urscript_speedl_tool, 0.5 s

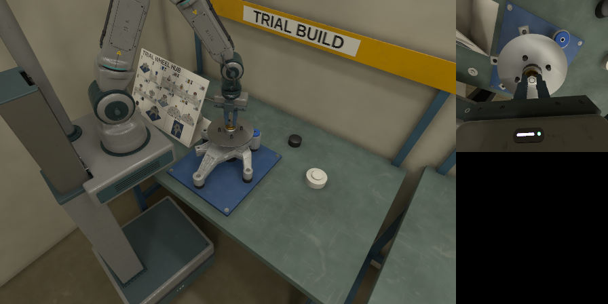R 13 674 780, 0 100 1, 98 0 -20, 18. Base. Camera 882, 0 73 68, 100 -1 0

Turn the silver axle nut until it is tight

speedl(in_tool([-0.004, 0.001, 0.002, 0.00, 0.00, -0.66]), a=5)
rq_move(178)
set_base([0.000, 0.000, -0.002])
